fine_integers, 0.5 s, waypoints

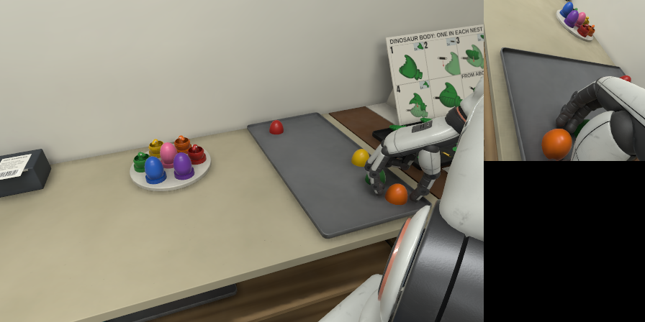R 321 -415 28, 0 0 -100, 91 42 0, 56, tips 21 28 177, 34 105 178, 9 105 178, -14 57 93, -31 56 85. Base. Camera 42 215 521, 70 -47 -55, -59 -81 -6
32085,-41519,2805,-16912,-26465,14,5556,2102,2803,17679,3407,10459,17765,919,10518,17818,-1372,5694,9342,-3055,5561,8471,0,0,0

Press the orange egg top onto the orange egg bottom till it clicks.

32083,-41525,2807,-16915,-26464,7,3645,2119,3713,17679,3408,9398,17850,917,9373,17819,-1374,5694,9282,-3015,5498,8398,1,4,0
